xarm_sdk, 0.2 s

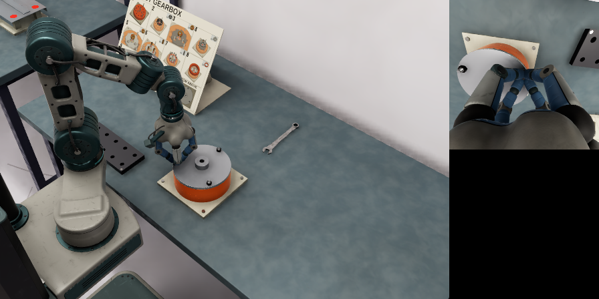R 367 -9 955, 0 0 -100, 61 80 0, 4, tips 0 -12 156, 11 0 156, 0 11 156, -12 0 156. Base. Camera -242 -740 1966, 52 46 -72, 67 -74 0
arm.set_servo_cartesian([366.8, -8.9, 954.9, -179.8, 0.1, 142.7])
arm.set_gripper_position(20)
arm.move_thumb(0.0, -11.7, 156.2)
arm.move_index(10.5, 0.0, 156.2)
arm.move_middle(0.0, 11.1, 156.1)
arm.move_ring(-12.5, 0.0, 156.4)
base.move(0.0, 0.0, 0.0)

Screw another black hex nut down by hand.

arm.set_servo_cartesian([367.3, -9.5, 953.0, -179.8, 0.1, 111.7])
arm.set_gripper_position(0)
arm.move_thumb(0.0, -9.4, 154.6)
arm.move_index(5.5, 0.0, 154.1)
arm.move_middle(0.0, 4.9, 153.1)
arm.move_ring(-7.7, 0.0, 154.6)
base.move(0.1, 0.0, 0.0)
